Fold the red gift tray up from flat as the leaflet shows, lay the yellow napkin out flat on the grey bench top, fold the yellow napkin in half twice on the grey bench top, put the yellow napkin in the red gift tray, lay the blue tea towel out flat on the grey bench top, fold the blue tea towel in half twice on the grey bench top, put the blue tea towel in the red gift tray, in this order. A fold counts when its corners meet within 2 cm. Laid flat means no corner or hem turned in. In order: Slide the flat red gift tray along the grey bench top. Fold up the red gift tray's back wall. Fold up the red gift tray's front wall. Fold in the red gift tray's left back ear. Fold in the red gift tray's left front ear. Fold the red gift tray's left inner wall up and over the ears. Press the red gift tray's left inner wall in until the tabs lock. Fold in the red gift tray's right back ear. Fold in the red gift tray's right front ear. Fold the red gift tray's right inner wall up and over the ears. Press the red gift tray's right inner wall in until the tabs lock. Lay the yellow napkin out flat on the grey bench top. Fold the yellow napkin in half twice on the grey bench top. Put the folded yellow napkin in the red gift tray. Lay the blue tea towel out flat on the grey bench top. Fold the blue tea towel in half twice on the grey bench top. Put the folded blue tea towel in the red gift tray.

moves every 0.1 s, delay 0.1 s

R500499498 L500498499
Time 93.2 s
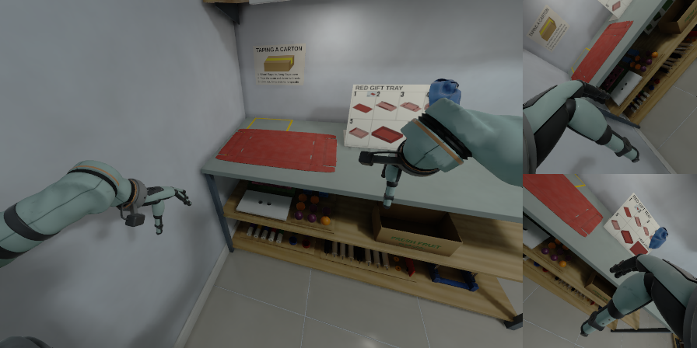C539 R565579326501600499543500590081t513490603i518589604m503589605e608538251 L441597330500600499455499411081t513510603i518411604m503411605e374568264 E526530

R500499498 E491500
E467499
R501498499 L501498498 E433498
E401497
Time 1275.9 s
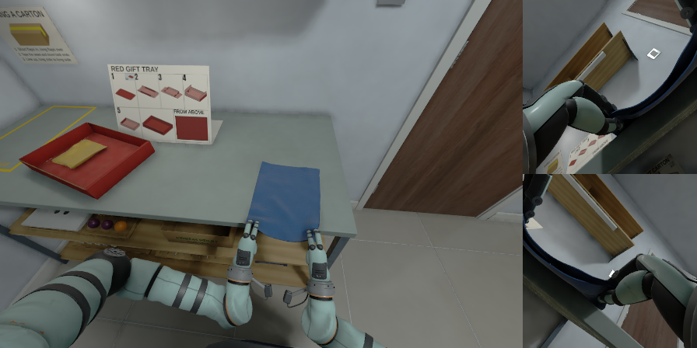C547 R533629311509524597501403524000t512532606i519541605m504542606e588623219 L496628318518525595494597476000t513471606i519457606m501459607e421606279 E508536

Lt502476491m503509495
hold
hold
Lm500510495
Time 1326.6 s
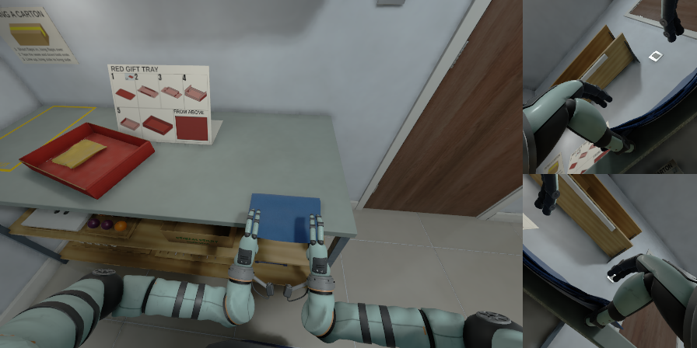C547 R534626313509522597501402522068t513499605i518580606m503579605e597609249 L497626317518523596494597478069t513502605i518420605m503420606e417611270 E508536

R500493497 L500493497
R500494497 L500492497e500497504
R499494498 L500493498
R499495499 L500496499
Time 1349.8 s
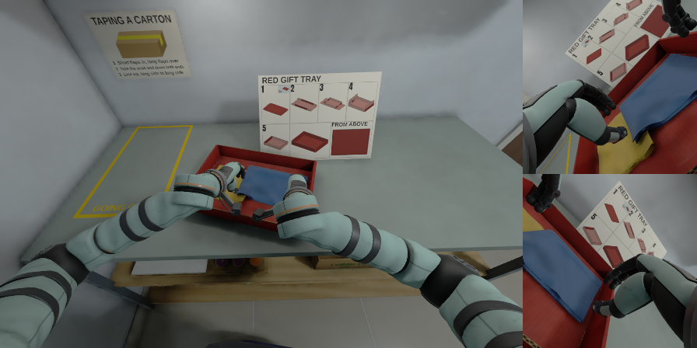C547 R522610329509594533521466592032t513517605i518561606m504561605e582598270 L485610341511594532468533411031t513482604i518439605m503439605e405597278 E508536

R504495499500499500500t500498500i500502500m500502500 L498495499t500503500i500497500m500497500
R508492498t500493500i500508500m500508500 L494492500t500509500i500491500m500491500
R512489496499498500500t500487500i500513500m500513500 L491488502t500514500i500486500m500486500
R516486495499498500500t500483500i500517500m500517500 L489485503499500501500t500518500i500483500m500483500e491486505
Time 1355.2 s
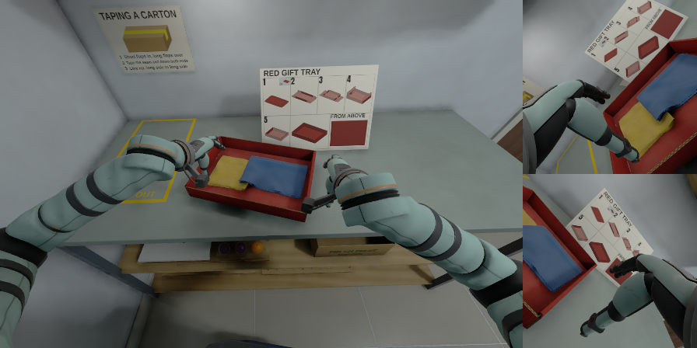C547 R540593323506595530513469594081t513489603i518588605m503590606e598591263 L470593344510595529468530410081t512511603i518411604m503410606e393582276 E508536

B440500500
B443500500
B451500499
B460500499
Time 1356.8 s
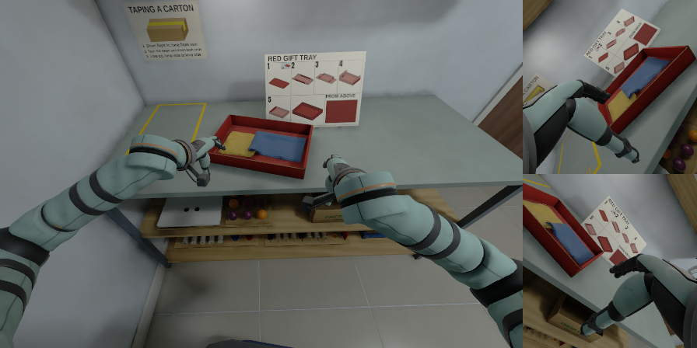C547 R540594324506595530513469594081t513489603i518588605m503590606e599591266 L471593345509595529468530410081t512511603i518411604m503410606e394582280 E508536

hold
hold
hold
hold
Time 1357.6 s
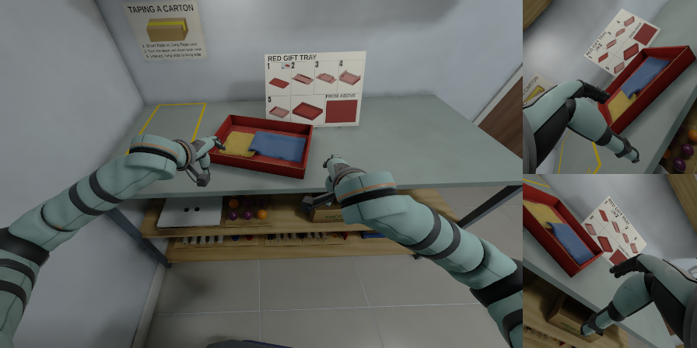C547 R540594324506595530513469594081t513489603i518588605m503590606e599591267 L471593345510595529468530410081t512511603i518411604m503410606e394582280 E508536

hold
hold
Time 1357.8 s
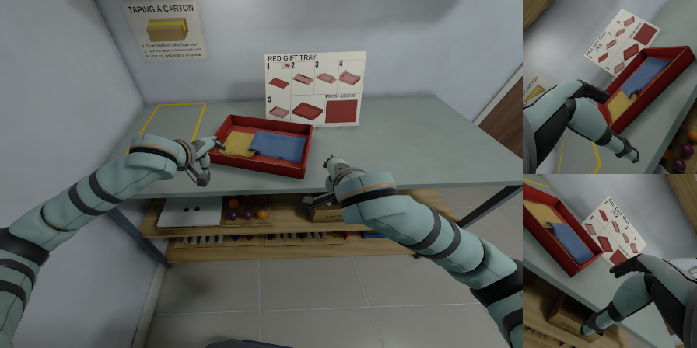C547 R540594324506595530513469594081t513489603i518588605m503590606e599591267 L471593345510595529468530410081t512511603i518411604m503410606e394582280 E508536

hold
hold
hold
hold
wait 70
done
